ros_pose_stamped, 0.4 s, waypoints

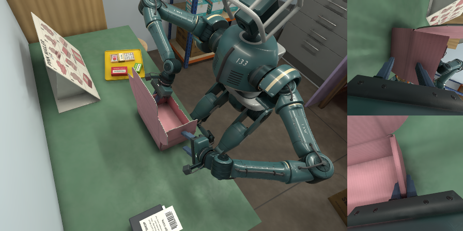R 425 -118 27, 44 -3 -90, -7 -100 0, 9. L 441 165 88, -1 -87 -49, -12 -49 86, 57. Base. Camera 767 487 823, -38 -49 -79, -84 54 7
right_pose: {position: {x: 0.4252, y: -0.1177, z: 0.0269}, orientation: {x: 0.974, y: -0.034, z: 0.224, w: 0.005}}
right_gripper: {position: 0.0090}
left_pose: {position: {x: 0.4410, y: 0.1647, z: 0.0884}, orientation: {x: 0.863, y: -0.053, z: 0.028, w: 0.502}}
left_gripper: {position: 0.0569}
base: {forward: 0.0000, left: 0.0000, turn_left: 0.000}

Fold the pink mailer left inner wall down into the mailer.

right_pose: {position: {x: 0.4252, y: -0.1181, z: 0.0189}, orientation: {x: 0.974, y: -0.034, z: 0.222, w: 0.006}}
right_gripper: {position: 0.0005}
left_pose: {position: {x: 0.4403, y: 0.1240, z: 0.0907}, orientation: {x: 0.870, y: -0.066, z: 0.050, w: 0.486}}
left_gripper: {position: 0.0552}
base: {forward: 0.0004, left: 0.0000, turn_left: 0.000}
